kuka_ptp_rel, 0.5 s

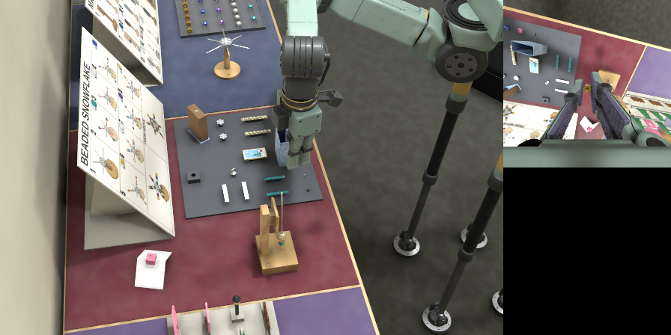R joints 25 110 -75 97 -67 102 -115, 653 220 200, -1 0 -100, -21 98 0, 12. Torso joints 616. Base. Camera 878 1019 1110, -11 -65 -75, -98 17 0

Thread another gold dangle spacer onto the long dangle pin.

PTP_REL {A1 -15.38, A2 1.85, A3 -3.74, A4 -20.27, A5 -2.88, A6 3.72, A7 -11.31}
GRIP(9.4)
